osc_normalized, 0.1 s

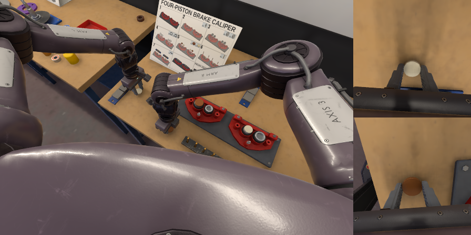R 354 94 21, 0 0 -100, 92 -38 0, 39. L 528 294 22, 0 0 -100, -92 39 0, 33. Base. Camera 117 14 654, 42 8 -90, 19 -98 0

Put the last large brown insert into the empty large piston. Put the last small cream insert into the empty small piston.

[-0.001, -0.026, 0.044, 0.000, 0.000, 0.000, 0.45, -0.008, -0.020, 0.050, 0.000, 0.000, 0.000, 0.56, 0.000, 0.000, 0.000]
